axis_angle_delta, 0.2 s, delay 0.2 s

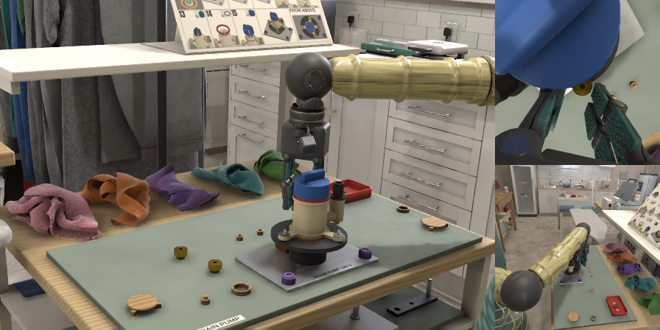R 668 -274 107, 0 0 -100, 91 41 0, 33. Camera -42 660 533, 64 -71 -30, -73 -68 3

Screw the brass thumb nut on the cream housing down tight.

position: 1.0 1.1 0.0; rotation: 0.00 0.00 1.00 48.4; gripper: 3.1
